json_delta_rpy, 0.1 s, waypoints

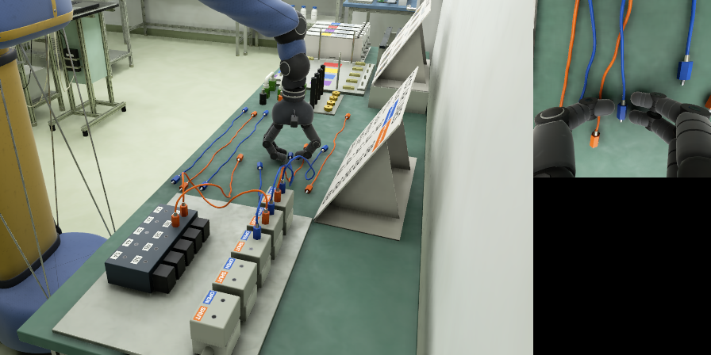R 943 -51 7, 0 1 -100, -98 -20 0, 21, tips 0 -22 158, 15 22 160, -15 21 160. Camera 1176 -1233 622, -22 84 -49, 97 26 2

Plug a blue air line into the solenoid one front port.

{"arm": {"position": {"x": -0.3, "y": 0.6, "z": -1.4}, "rotation": {"roll": 0.2, "pitch": -0.1, "yaw": -0.2}, "thumb": {"thumb_x": 0.0, "thumb_y": -0.6, "thumb_z": 0.3}, "index": {"index_x": 0.0, "index_y": 0.0, "index_z": 0.2}, "middle": {"middle_x": 0.0, "middle_y": 0.0, "middle_z": 0.2}}}
